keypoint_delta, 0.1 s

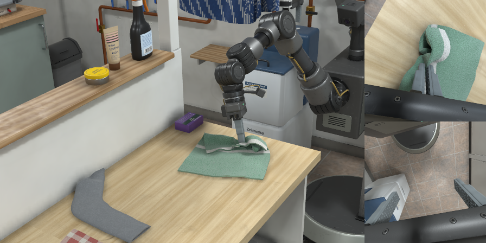R 425 673 2235, 0 100 0, -57 0 -82, 110. L 153 838 1557, 15 94 -31, -24 -27 -93, 5. Camera 879, -2 44 90, 100 4 0

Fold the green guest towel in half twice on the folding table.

R500500500 L494504476510511541508502533
